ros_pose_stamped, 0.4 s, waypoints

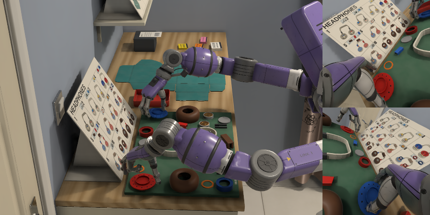R 719 -209 39, 0 0 -100, 77 64 0, 60, tips 15 4 125, 24 79 125, 6 79 125, -10 43 56. L 719 216 45, 0 0 -100, -89 45 0, 96, tips 15 12 123, 24 -104 125, 6 -107 125, -10 -40 66. Base. Camera 537 1467 988, 8 -87 -48, -100 -8 -3
right_pose: {position: {x: 0.7190, y: -0.2086, z: 0.0389}, orientation: {x: -0.423, y: -0.906, z: -0.001, w: 0.001}}
right_gripper: {position: 0.0599}
right_thumb: {thumb_x: 0.0153, thumb_y: 0.0041, thumb_z: 0.1250}
right_index: {index_x: 0.0239, index_y: 0.0788, index_z: 0.1250}
right_middle: {middle_x: 0.0064, middle_y: 0.0792, middle_z: 0.1248}
right_ring: {ring_x: -0.0104, ring_y: 0.0428, ring_z: 0.0562}
left_pose: {position: {x: 0.7193, y: 0.2160, z: 0.0451}, orientation: {x: -0.525, y: 0.851, z: 0.001, w: 0.001}}
left_gripper: {position: 0.0960}
left_thumb: {thumb_x: 0.0150, thumb_y: 0.0119, thumb_z: 0.1231}
left_index: {index_x: 0.0236, index_y: -0.1043, index_z: 0.1248}
left_middle: {middle_x: 0.0064, middle_y: -0.1066, middle_z: 0.1252}
left_ring: {ring_x: -0.0098, ring_y: -0.0402, ring_z: 0.0657}
base: {forward: 0.0000, left: 0.0000, turn_left: 0.000}

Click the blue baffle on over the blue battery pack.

right_pose: {position: {x: 0.7190, y: -0.2087, z: 0.0378}, orientation: {x: -0.423, y: -0.906, z: -0.001, w: 0.001}}
right_gripper: {position: 0.0447}
right_thumb: {thumb_x: 0.0153, thumb_y: 0.0211, thumb_z: 0.1240}
right_index: {index_x: 0.0229, index_y: 0.0707, index_z: 0.1241}
right_middle: {middle_x: 0.0064, middle_y: 0.0701, middle_z: 0.1229}
right_ring: {ring_x: -0.0104, ring_y: 0.0420, ring_z: 0.0565}
left_thumb: {thumb_x: 0.0150, thumb_y: 0.0115, thumb_z: 0.1235}
left_index: {index_x: 0.0238, index_y: -0.1057, index_z: 0.1243}
left_middle: {middle_x: 0.0066, middle_y: -0.1068, middle_z: 0.1252}
left_ring: {ring_x: -0.0099, ring_y: -0.0401, ring_z: 0.0652}
base: {forward: 0.0000, left: 0.0001, turn_left: 0.000}
